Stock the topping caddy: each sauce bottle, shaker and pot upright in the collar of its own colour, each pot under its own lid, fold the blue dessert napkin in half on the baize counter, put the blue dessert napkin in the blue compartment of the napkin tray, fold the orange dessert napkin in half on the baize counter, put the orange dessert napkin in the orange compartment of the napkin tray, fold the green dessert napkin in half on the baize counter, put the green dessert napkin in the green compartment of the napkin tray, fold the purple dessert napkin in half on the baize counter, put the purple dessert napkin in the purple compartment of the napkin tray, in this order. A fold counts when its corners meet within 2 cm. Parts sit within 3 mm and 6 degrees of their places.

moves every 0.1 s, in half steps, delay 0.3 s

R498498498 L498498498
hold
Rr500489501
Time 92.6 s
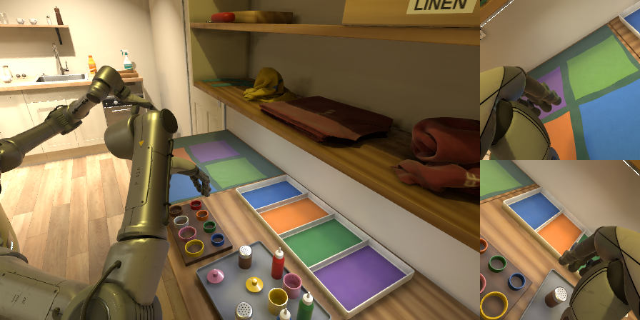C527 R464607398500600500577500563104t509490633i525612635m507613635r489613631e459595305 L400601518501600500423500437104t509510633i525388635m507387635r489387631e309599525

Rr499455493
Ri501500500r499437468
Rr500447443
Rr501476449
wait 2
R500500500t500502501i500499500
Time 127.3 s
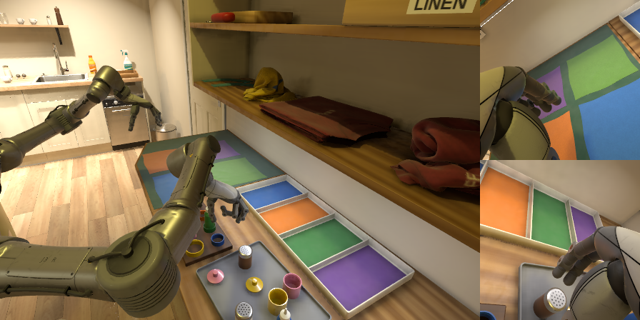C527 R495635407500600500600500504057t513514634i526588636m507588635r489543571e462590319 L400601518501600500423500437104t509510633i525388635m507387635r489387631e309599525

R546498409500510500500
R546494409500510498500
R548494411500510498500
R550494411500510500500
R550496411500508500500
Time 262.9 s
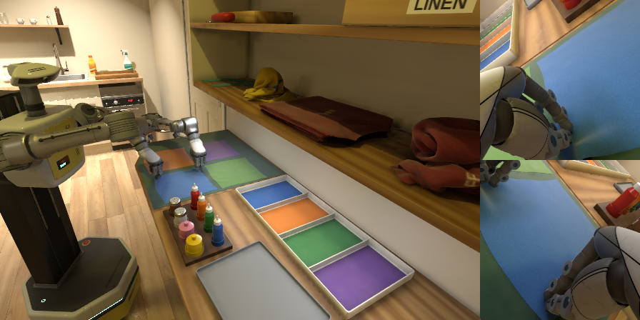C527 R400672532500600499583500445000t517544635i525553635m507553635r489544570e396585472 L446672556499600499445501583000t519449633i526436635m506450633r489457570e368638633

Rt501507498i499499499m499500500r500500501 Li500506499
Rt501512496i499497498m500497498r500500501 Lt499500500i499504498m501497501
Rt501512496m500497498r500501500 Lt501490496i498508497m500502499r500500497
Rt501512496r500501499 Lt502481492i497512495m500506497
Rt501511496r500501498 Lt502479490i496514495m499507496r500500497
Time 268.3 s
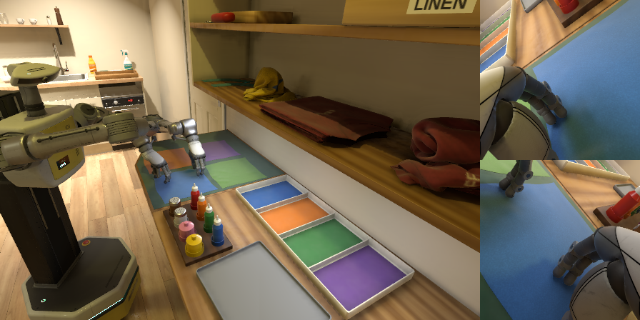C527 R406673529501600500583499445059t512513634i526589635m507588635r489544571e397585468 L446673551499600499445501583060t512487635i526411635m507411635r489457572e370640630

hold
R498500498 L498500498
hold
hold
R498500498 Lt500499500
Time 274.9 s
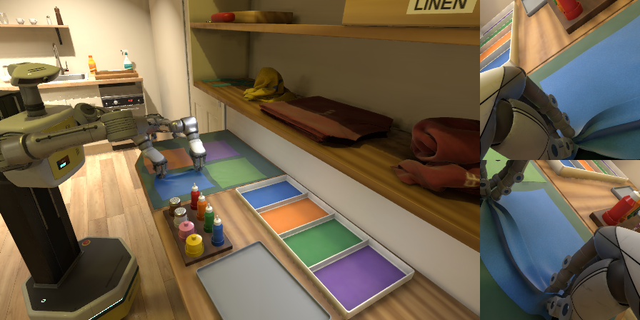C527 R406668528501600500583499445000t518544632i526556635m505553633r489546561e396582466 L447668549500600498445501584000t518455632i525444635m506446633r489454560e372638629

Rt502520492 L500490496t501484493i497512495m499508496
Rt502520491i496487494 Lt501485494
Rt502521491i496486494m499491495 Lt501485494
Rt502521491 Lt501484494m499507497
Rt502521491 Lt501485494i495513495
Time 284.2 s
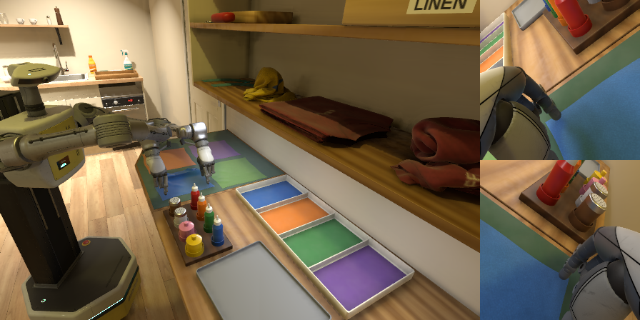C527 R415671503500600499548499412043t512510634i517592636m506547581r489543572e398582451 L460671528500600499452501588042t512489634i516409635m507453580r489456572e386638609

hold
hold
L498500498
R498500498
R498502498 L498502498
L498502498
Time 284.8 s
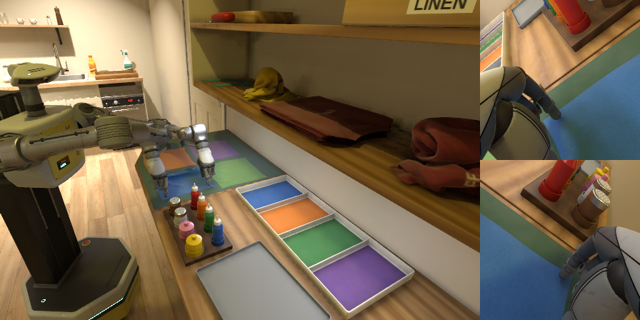C527 R415672503500600499548499412043t512510634i517592636m506547581r489543572e398583451 L460672528500600499452501588043t512490634i516409635m507453580r489456572e386639609

R500502500 L498502498
R498502500 L498502498
R498502496 L498502498
R500502494 L500502494
R503502490 L501502490t500498500i500504500r500500499
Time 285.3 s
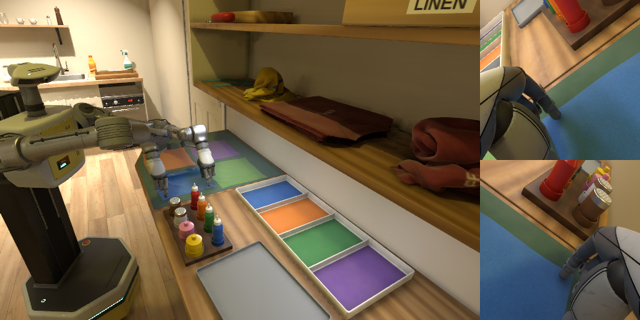C527 R415673503500600499548499412043t512510634i517592636m506547581r489543572e398583452 L460673528500600499452501588043t512490634i516409635m507453580r489456572e386639609

R505502488 L503502488t500492500i500509500m500500497r500500497
R507502484 L505502484t501488499i501512499
R507502482t500504500i500497500m500500499r500500499 L507502482t501490499i501508499m500500496r500500497
R509502479t500509500i500492500m500500497r500500497 L509502479t500493500m500500497r500500497
R509502479t500511500i500491500m501500496 L509502479i500501500m500500497r500500497
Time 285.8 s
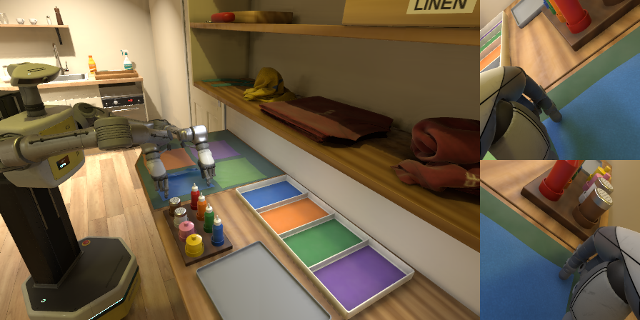C527 R416673501500600499548499412044t512509634i517591636m506547581r489543572e398583450 L461673526500600499452501588035t513486634i516416635m507453578r489456569e387639606

R509502477t500509500r500500497 L509500477t500498500m500500497r500500497
R509502477t500507500m500500497r500500497 L509502477i499499501r500499499
R509502477t500505500m500500497r500500497 L507502480i499500501m500500501
R509502479r500501498 L505502482t500497500r500500502
R507502484 L505502484i500499500m500500503r500501503
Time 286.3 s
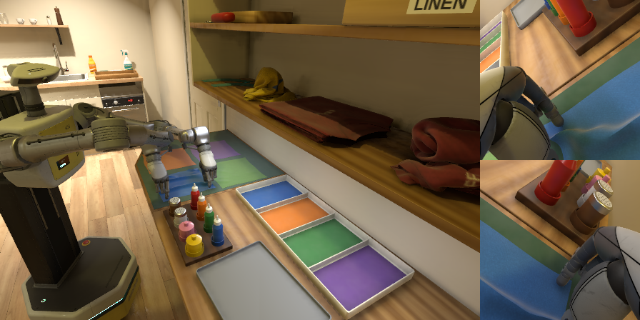C527 R418673496500600499548499412031t513516634i517580635m507547576r489543568e398583445 L463673522499600499452501588029t513482634i517422635m507453573r489456565e389639601

R505502488m500500501r500501501 L503500488t500498500m500500503
Rm500500502r500500502 L501500492r500500502
Rm500500503r500499502 Lm500500502
R500502496r500499502 Lr500500501
Rm500500502 Lm500500501r500500501
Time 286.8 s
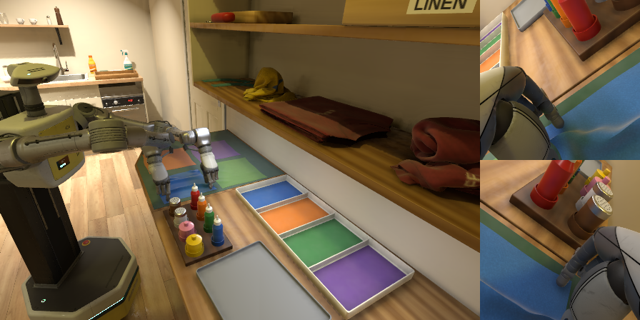C527 R420673493500600499548499412030t513517634i517580635m507547575r489544567e397582442 L465673518500600499452501588026t513481634i517423635m507453577r489456568e390638599

Rr500500502 Lm500500501
Rm500500501 Li500499501
R498498498m500500501 L498498498
R498492498 L498492498
R494482506 L494482506t500499500r500500501
R487472519t500499500i500503500m500500502r500500502 L487472519t500499500
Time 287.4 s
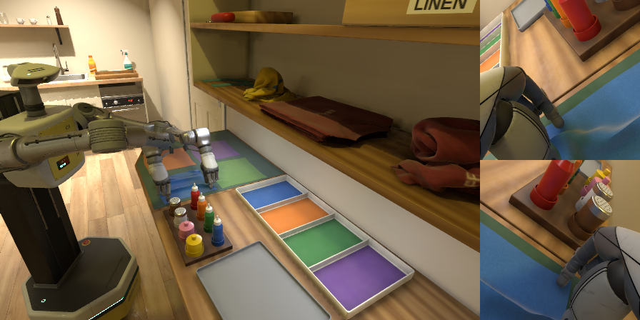C527 R420673493500600499548499412029t513518634i517580635m507547578r489544570e397582442 L465673518500600499452501588025t514480634i517423635m507453578r489456570e390638599

R476468538t499495500i499506500 L478468537t500502500i500495500m500500502r500500502
R465470554t499492500i500509500r500500501 L469470554t499506500i499492500
R466478558t499492500i500508500 L468476558t499509500i500489500
R471490552 L471486552t499509500i500491500
R480498535 L478496535
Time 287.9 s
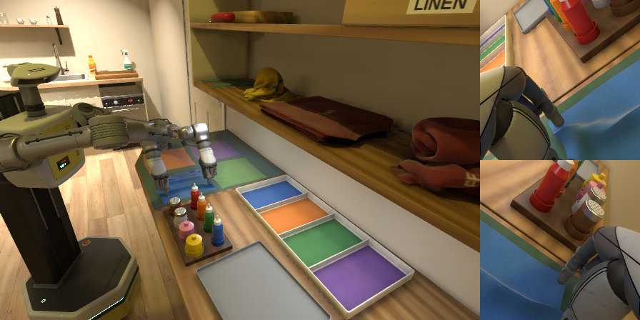C527 R416667500500600499548499412035t513515634i516586636m507547580r489543572e397579448 L461667525500600499452501588029t513481634i517418636m507453580r489456571e388636606

R487500519i500501500 L487500519
R492500506 L494502506
hold
R498500498 L498498500
hold
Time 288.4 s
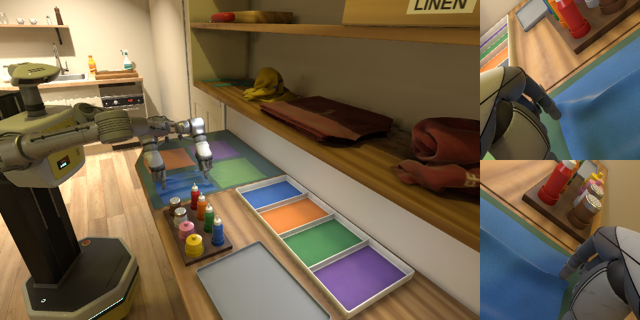C527 R412666509500600499548499412043t512510634i516591636m507547580r489543571e397579456 L457666534500600499452501588042t512490634i516409636m507453580r489456572e383637614

Rt500498500 Lt500499500
R502498494t500502500i500496500 L499498492t501495500i500503500
R505498488t501503500i500495500 L503498484i500504500
R513498477 L506498476
R518496469i500495500 L510496467t501498500i500504499
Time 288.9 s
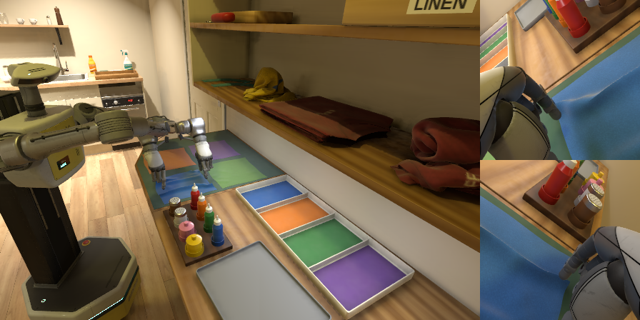C527 R412666508500600499548499412043t512510634i516591636m507547580r489543571e397580455 L457666534500600499452501588041t512488634i516409636m507453580r489456572e384636614

R520496463t501503500i500495500 L514496461i500505499
R520498461i500495500 L515496459i500505500
R519498459i500495500 L515498459t500498500i499504500
R519498459t500502500i500495500 L515498457i500504500
R519498459502500500500t501503500i500495500 L517498457t501497500i500504500
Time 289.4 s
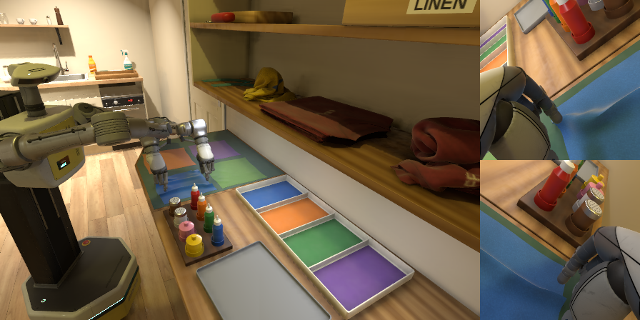C527 R417666501500600499548499412034t513514634i516582636m507547580r489543571e397579448 L460666526499600499452501588033t513484634i517417635m507453580r489456572e388636607

R520500461t501503500i500495500 L517498457t500497500i500504500
R518504463t501504500i500495500 L516502463t501496500i500504500
R516510469t501504500i500494500 L510510471i500504500
R511516479t501504500i500494500 L507518482t501496500i500504500
R503522492t501504500i500494500 L503522490i500504500
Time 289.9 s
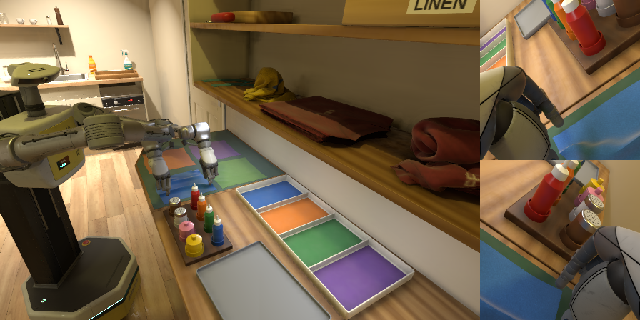C527 R422666491500600500548500412027t513518634i517575636m507547580r489543571e396578439 L465666515499600499452501588026t514480634i516422635m507453580r489456572e392635596

R500522496t501504500i500494500 L500522496t501496500i500504500
R498518498t500504501i500494500 L500516500i500504500
R498510498t501504501i501494500 L498508500t501496500i500504500
Rt501505500i501494500 Li500504500
Rt501507500i501494500 Lt501497500i500504500
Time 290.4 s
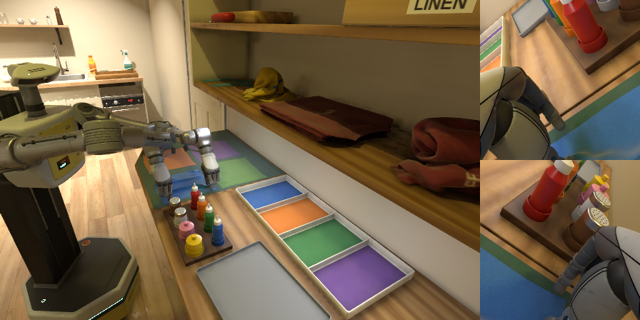C527 R424671488500600500548500412016t514524634i517566636m507547580r489543571e397581437 L467672513500600499452501588018t514475634i517428635m507453580r489456572e393637593

R498498500t501507500i500494500 L498498500t500497500i500504500
Rt501506500i500494500 Lt500497500i500504500
Rt501506500 Lt500497500i500504500
Rt501506500 Lt500497500i500505500
Rt501506500 Lt501496500i501505500
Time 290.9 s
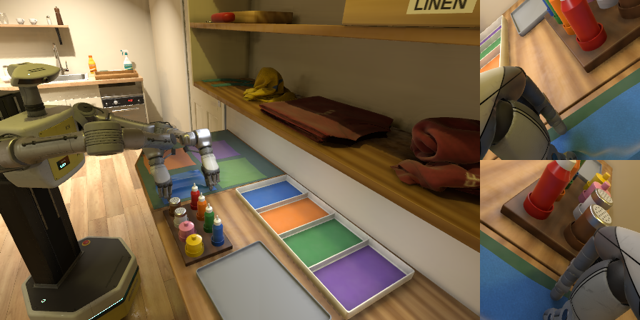C527 R424672488500600500548500412003t516533635i518557636m507547580r489543571e397582437 L467672513500600499452501588011t515471634i517434635m507453580r489456572e392638593

Rt501506500 Li501505500
Rt501506500 Lt501496500i501505500
Rt501506500 Li500505500
R498500500t500504498i500497499 L498500500t500496501i500505500
Rt501510497i502490497m500500498r500500498 Lt501497501i501506499
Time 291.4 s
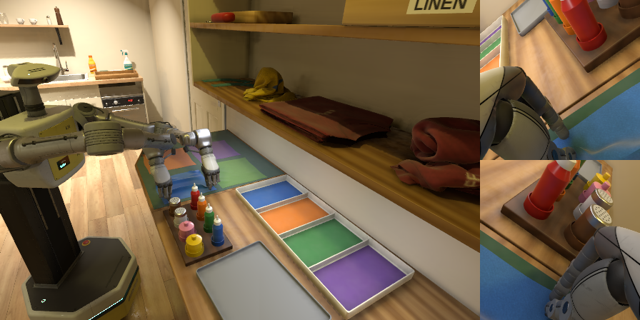C527 R424672488500600500548500412000t517541635i518556635m507547580r489543571e397582437 L467672513500600499452501588003t516466634i518441636m507453580r489456572e392638593

R498502500t502515494i503484494m500500496r500500497 L498502498t501496500
Rt502518493i503482492r500500497 L498502498t501494500
R498502498t502518493m500500497r500500497 Lt501494500
Rt502517494m500500497r500500497 L498502498t501494500
R500502496t502517494i500483493m500500497r500500497 L500502496t501492499
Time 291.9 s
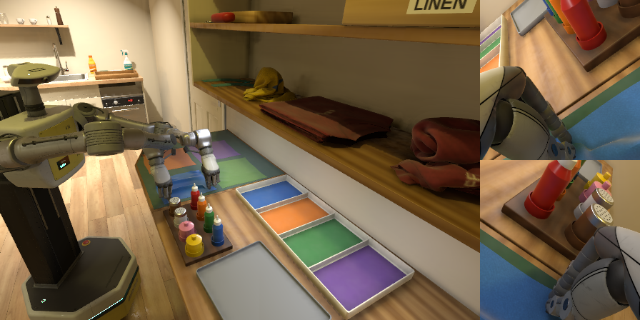C527 R424673488500600500548500412000t517544634i520554635m507547577r489544569e397582437 L467673512500600499452501588000t516462635i519447635m507453580r489456572e392638593

R502502494t502517494i499483493m500500497r500501497 L502502494t502491499
R505502490t502517493m500500497r500501497 L503502490t502491499
R507504486t502519493i503482492m500500497r500501497 L505502486t501493498
R507502484t502521493i503482492m500500497r500501497 L507502482t502487496i501509497m500500498r500500498
R507502482t503521493m500500497 L507502482t502481493i502516494m500500496r500500497
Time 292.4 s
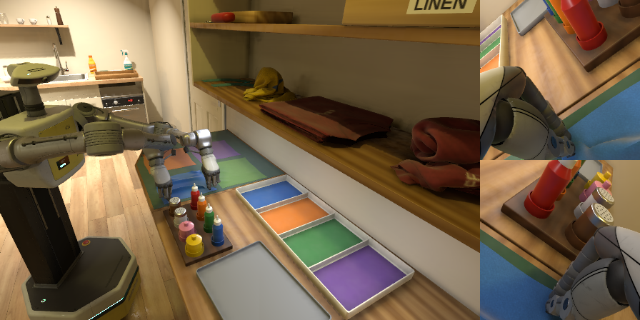C527 R424673487500600500548500412000t517543635i518553635m507547572r489544564e397582436 L467673512500600499452501588000t517458636i518445635m507453580r489456572e393638592

R507502482t503521493m500501498r500501498 L507502484t502478492i503519492r500500497
R507502482t503520493m500501498r500501499 L505500484t503477492m500500497r500500497
R505502484t502520492m500501499 L505500484t503477492m500500497r500500497
R505502484t502520492r500501500 L505500484t503477492i503518492m500500497r500500497
R503502488t502520492 L503502488t503478492m500500497r500500497
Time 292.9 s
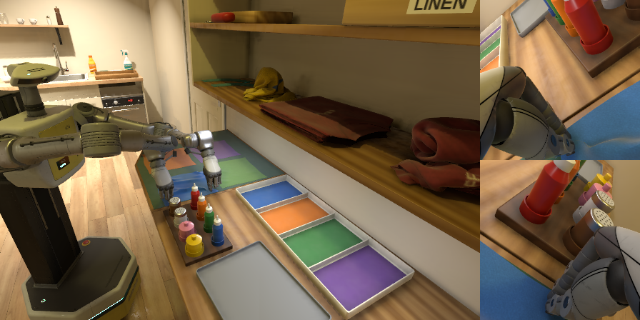C527 R427673483500600500548500412000t517543635i520554635m507548568r489546560e396582433 L469673508500600499452501588000t517457636i519447635m507453576r489456568e394637588

R501502490t502520493 L501502492t503478492m500500497r500499497
Rt502520493 Lt503478491m500500497r500499497
Rt502520493 Lt503478491m500500497r500499497
Rt502520492 Lt503478492m500500497
Rt502520492 Lt503478492m500499498r500499498
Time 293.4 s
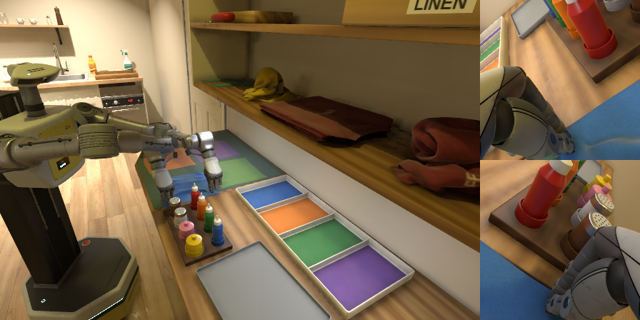C527 R428673481500600500548500412000t517544635i520554635m507549568r489547560e396582431 L470673506500600499452501588000t517456636i518446635m507453571r489455563e395636585

Rt502520492 Lt503478492m500499498r500499499
Rt502520492 Lt503478492m500499499r500499499
Rt502520493 Lt503478492m500499499
R498500498t502519493 L498500498t502478492i503518492
R500494498t500507497i500493497m500499503r500499502 L498494498t500491496i501506497m500500503r500501502
R498484500t497485500i498522503m500499506r500497507 L498486500t497514500i498482502m500502508r500503507
R493472508t495472500i497535501m500497509r500499508 L493472508t496527499i497467500m500501508r500502507
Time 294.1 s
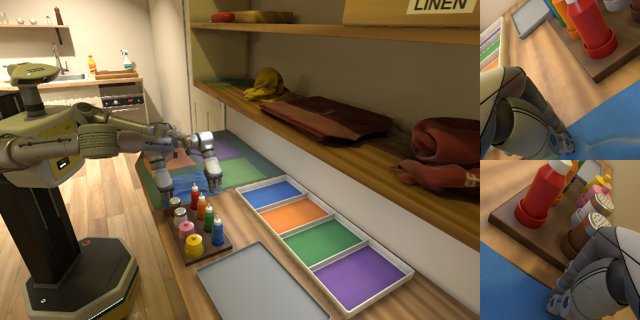C527 R428673481500600500548500412000t517544635i520554635m507549568r489547560e396582431 L470673506500600499452501588000t517456636i518446635m507451567r489454560e395636585

R483464523t495470500i497533500m500499509r500499506 L483460523t496526500i499471501m500501505r500501506
R473460546t497479499i498519498m500500503r500499505 L473456544t496522499i499478499m500500502r500500505
R466462564m500501503 L462460561t498511499m500500505
R459468577 L457470577
R455476581 L455480583m500500503
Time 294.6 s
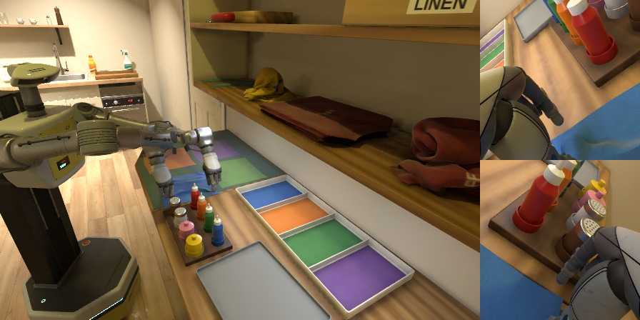C527 R425666485500600500548500412037t513515635i516588636m507546578r489544569e395578434 L468666510500600499452501588033t513483635i517414636m507453576r489456569e394634591

R460488571 L461488573
R468496556 L470494558
R480502533 L482500535
R489504517 L489502517
L494502504
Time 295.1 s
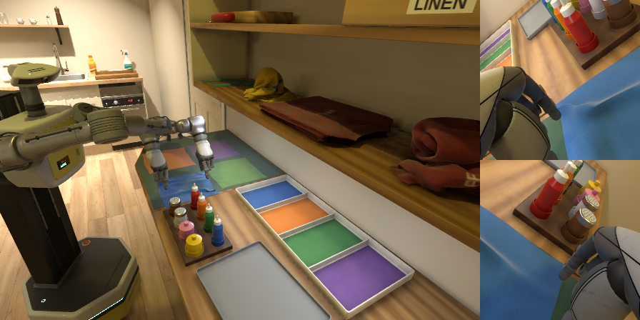C527 R415661504500600499548499412042t512511634i516590636m507547580r489543571e396576450 L458661529501600498452502588041t512489634i516409636m507453580r489456571e386635610

hold
R498498498
hold
Rt500501500 Li500501500
R500502496i500499500 L503502492500502500500
R500506494500502500500t500507500i500493500m500500499r500500499 L507504486500506500500t500494500i501506500m500500499r500500499
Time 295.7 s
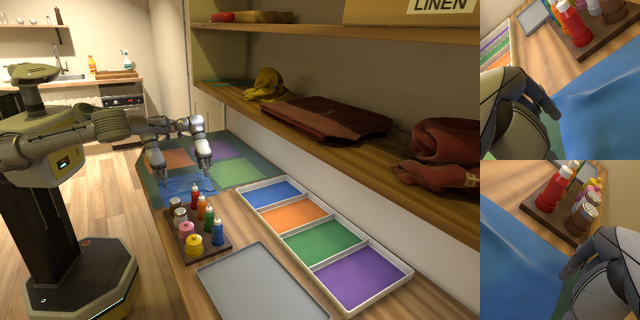C527 R414662507500600500548500412042t512511634i516590636m507547580r489543571e396577452 L457662531500600499452501588041t512489634i516409636m507453580r489456571e385635612

R499512490500506500500t500501500i500498500m500500501r500500501 L513508477502508500500t500499500i500502500m499500500r500500501
R499516490500506500500t500503500i500496500m499500500r500500499 L514510473502508500500t500498500i500504500m500500499r500501500
R499520490500506498500t500498500i500503500m500500501r500500501 L516512471500510500500t500501500i500498500m500500501r500500501
R499522492 L518512471500512498500
R500522494500502500500 L514518475500510498500
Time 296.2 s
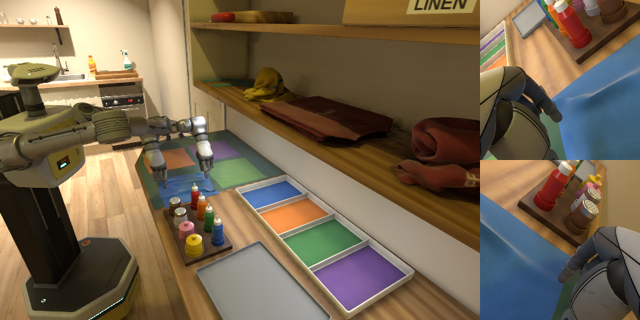C527 R414664505500600499545500411036t513514634i516587636m507547580r489543571e397579452 L459664527499600499456500590037t513486634i516413636m506453580r489457571e388635607

R500522496 L511522477500508498500
R498520496 L507524486
R498516498 L501524490
R498510498 L498520496
R498506498 L498514498
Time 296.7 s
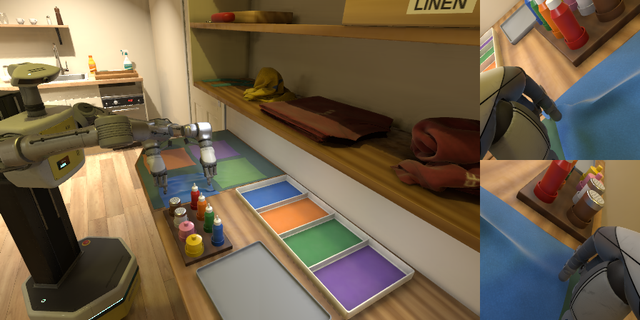C527 R415670504500600499543499410039t512513634i516589636m507547580r489543572e398583452 L464669521500600499464501593038t512487634i516411636m507453581r489456572e391636600

L498506500
hold
Li500501500
Lt500496500i500505500m500500498r500500499
R498500500 Lt500491499i500510499m500500496r500500497
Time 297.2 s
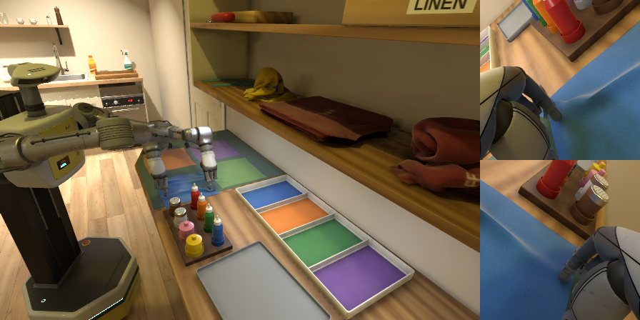C527 R415672504500600499544499410039t512513634i516589636m507547580r489543572e398584452 L464672521500600499464501593038t512487634i516411636m507453581r489456572e390638600

R498502500 L498500498t500501500i500499500m500499500r500501500
R498504498 L498504498m500500502r500500501
R498498498 L498498498
hold
hold
hold
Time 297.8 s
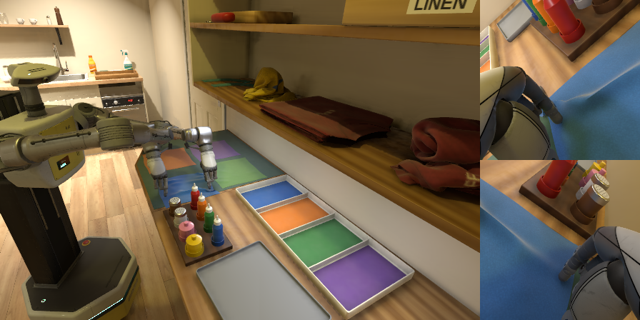C527 R415673504500600499544499410039t512513634i516589636m507547580r489543572e398584453 L464673521500600499464501593036t513485634i516413636m507453580r489457571e390638600

hold
Rt499497500i500503500 Lt500502500i500498500
R498500498 L498500500t500503500i500497500
R498502498 L498502500
R498504498 L498504498
R498504500 L498506498
R498506500t500504500i501496500m500500499r500500499 L498508498
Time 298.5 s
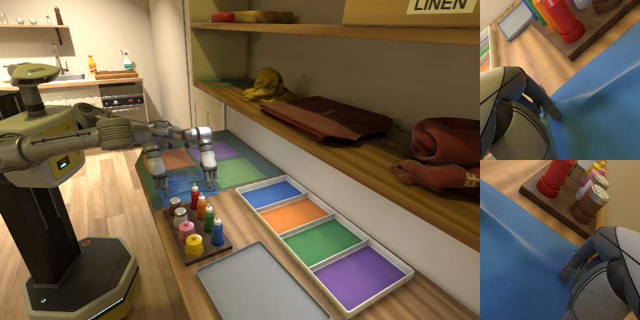C527 R415673504500600499544499410043t512510634i516592636m507547580r489543572e398584453 L464673521500600499464501593041t512489634i516409636m507453581r489456571e390638600

Rt500511499i501489499m500500497r500500497
R500504498t500516498i501482498m500500496 L498506498
Rt501517498i501484498r500500497
Rt501512499m500500497r500500497 Li500498500
Rt500507500i500498500m500500497r500500497
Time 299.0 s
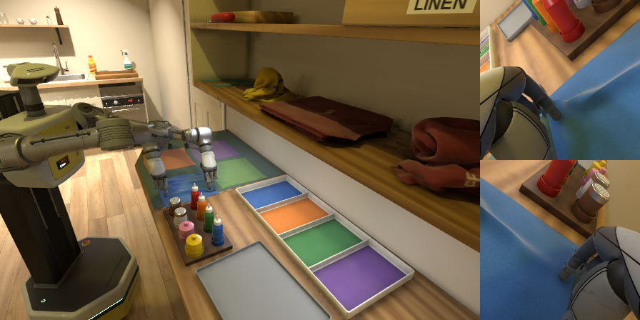C527 R415673504500600500544500410033t513516634i517583635m507547578r489543569e398585453 L464673521501600499464501593042t512489634i516410636m507453581r489456571e390639600

Rt500503500i500501501m500500497r500500497
R500504496m500500497r500501497 L498504498i500501500
Rt500502500i499501501m500501498 Lt500496500i500506500m500500498r500500499
Rm500501500r500501500 Lt500491499i500510499m500500496r500500497
Ri499502501m500500502r500500502 Lt501489499i501511499
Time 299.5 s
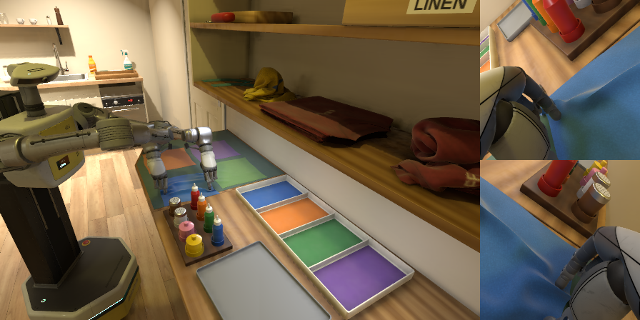C527 R415673504500600500544500410021t514523633i517575634m507547573r489544565e398585453 L464673521500600499464501593042t512489634i516410636m507453581r489456571e390639600

Rm500500503r500500503 Lt500491499m500500497r500500497
Rm500499503r500499503 Lt500496500i500504500m500500497r500500497
R498506498m500500503r500499503 Lm500500497r500500497
Rm500500503 Lm500500497r500499497
Rt500504500i499500500 Lt500497500i500504500m500500499r500499499
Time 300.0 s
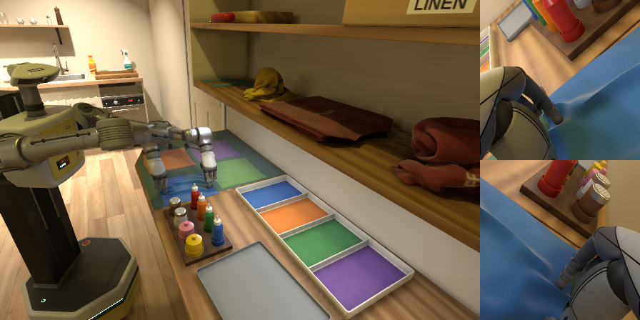C527 R415673504500600500544499410021t514523634i517574635m507547575r489544567e398585453 L464673521500600499464501593029t513481633i517418635m507453576r489456567e390639600

R500504496t501511499i501493499m499500500 Lt500489499i501512499
Rt502518496i502486496m500500497r500501498 L498506500t501481497i502519496m500500499r500499499
Rt502523495i503481495r500500497 Lt501480496i502521495m500500497r500499497
R498502498t501518495i501486495m500500497r500500497 Lt501483496i502517496
Rt500512497i501490497m500500497r500500497 Lt500487497i501510498m500499497r500499497
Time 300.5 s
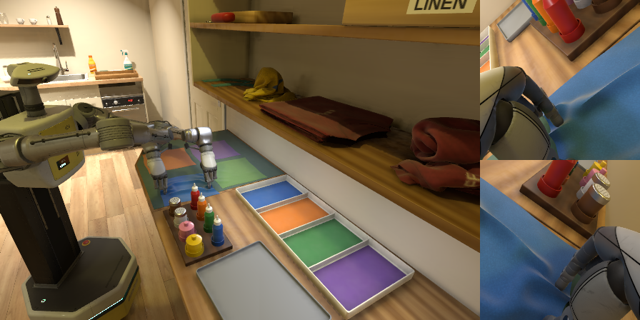C527 R415673504500600500544500410011t515530633i518568634m507547576r489544568e398585453 L464673521500600499464501593016t515473633i517428634m507453573r489455565e390639600

R498500498t500508498i501493498m500500497r500501497 Lt500491498i501508498
R498502498t499508498i501492498m500500497r500501497 Lt499493498i501507498m500499498
Rt500509497i501491497m500500497r500501497 Lt499492498i501508498
Rt500510497i501490497m500500497 L498504498t499492498r500500499
R498504498t500511497m500501498r500501498 Lt499492498
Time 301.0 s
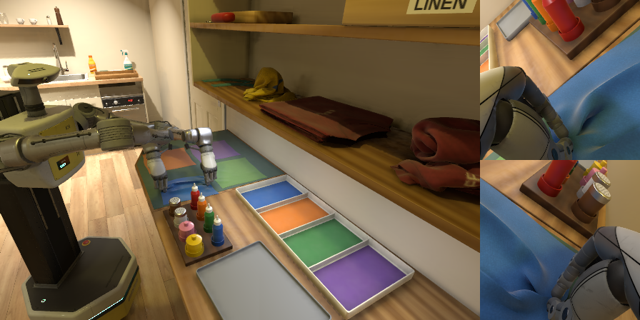C527 R415674504500600499543499410000t518543631i519558632m507547571r489545563e398585453 L464674521500600499464501593000t518458630i518442631m507452569r489454561e390639600

Rt500511496i502490496m500501498r500501499 Lt500490497i502509497
Rt500513496i502489496m500501499r500501499 Lt500490497
Rt501513496 Lt500490497i501510497
Rt501513496 Lt500489496i501511496
Rt501513495i502487495 Lt500488496i501512495
R498504498t501514495 L498504500t500487496
Rt501514495 Lt500487496
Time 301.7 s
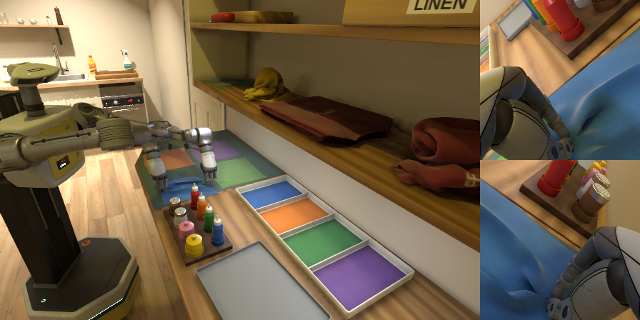C527 R415673504501600499543499410000t517543632i518558633m507548568r489546560e398585453 L463673521500600499464501593000t517457632i518443632m507452568r489454560e390639600

Rt501514495i502486495 Lt500487495i502513495
Rt501514495 Lt500487495
Rt501515495i502486494 Lt500487495
Rt501516494i502485494 Lt501486495
Rt501516494 Lt501486495i503514495
Rt501516494 Lt501486495
Rt501517494 Lt501485494
Rt501517494 Lt501485494i501515493
Rt501517494 Lt501487495
Rt501517493i503484493 L498506498t501488495i501513494
Rt501517493 Lt501487495
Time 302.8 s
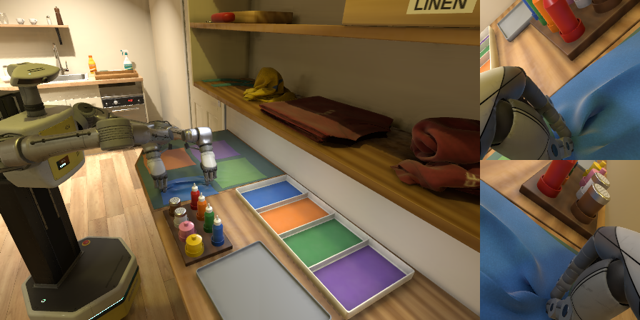C527 R415673504501600499543499410000t517542633i518557634m507548568r489546560e398585453 L464673521500600499464501593000t518454631i521446633m507452568r489454560e390639600

Rt501517493 Lt501486495
Rt502517493 Lt501486495
R498504498t502517493 L498504498t501486495
R498502498t502517493 L498502498t501486495
R498496500t502517493 L498498498t501486495i501514494
R498492500t502517493 L498492498t501486495
R498484498t502517493 L496484498t501485494
R498478498t502517493 L496478500t501485494i503515493
R496476498t502517493 L496476500t501485494
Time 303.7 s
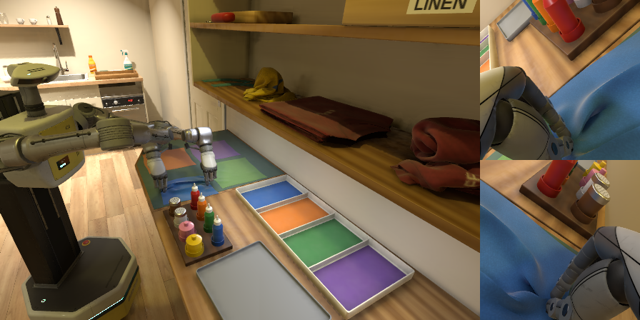C527 R415673504500600499544499410000t517542633i518558634m507548568r489546560e398584453 L464673521500600499464501593000t518455632i518445634m507452568r489454560e390639600

R496476498t502517493 L498476498t501485494
R498480498t502517493 L498480496t501485494i502516493
R498506498t502517493 L498504500t500503502i498498502m500501512r500503511
Rt502517493 Lt500501502i498499502
Rt502517493 Li499501501
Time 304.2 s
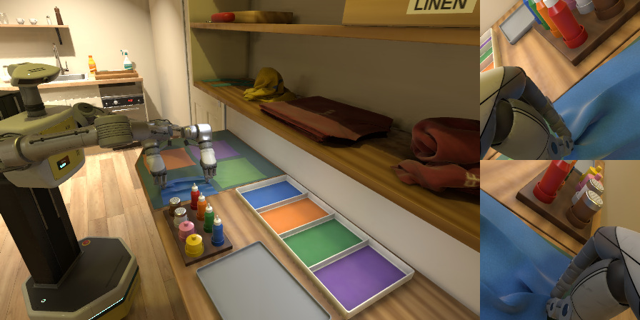C527 R415667504500600499544499410000t517542633i518557634m507548568r489546560e397581452 L463668521500600499464501593000t518455632i520445634m507452568r489454560e391636600

Rt502517493 Lt500497500r500500503
Rt502517493 Lt501491497i502511496m500500499r500500499
Rt502517493 Lt502483494i504519493m500500496r500500497
Rt502517493 Lt502478491i504523490
Rt502517493 Lt502479491m500500497r500500497
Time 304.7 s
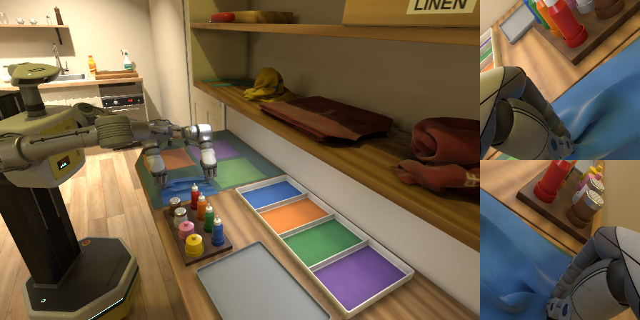C527 R415669504500600499544499410000t517542633i518557634m507548568r489546560e398582452 L463669521500600499464501593000t517457635i518443636m507453580r489457571e390637600

Rt502518493 Lt501489497i502509497m500500497r500500497
Rt502518493 Lt501487496i502511496m500500497r500500497
Rt502517493 Lt501486496m500500497r500499497
Rt501514494 Lt501492498i500506498m500500499r500499499
Rt501514494 Lt501494499i500503499m500500502r500499501
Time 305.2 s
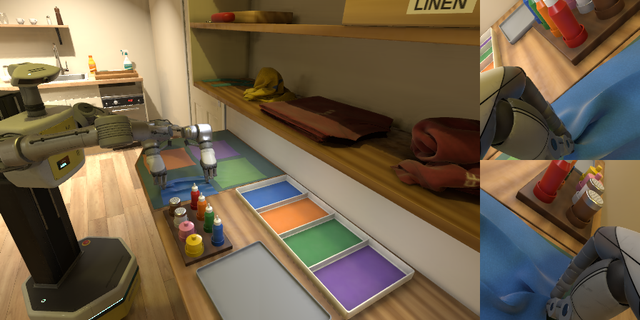C527 R415669504500600499544499410000t517543633i518557634m507548568r489546560e398582452 L463669521500600499464501593000t517457635i519446635m507453574r489457566e390637600

Rt499494502i499507502m500499509r500498508 Lt501495499i500502500m500500504r500500504
Rt499498502i499503502m500499512r500497511 Lt501491497i501507498r500500503
Lt502486495i502512495m500500501
Rt500502501i500498501 Lt502483494i503516494m500500498r500500498
Rt500503500i500496500 L498498498t502481492i504519492m500500497r500500497
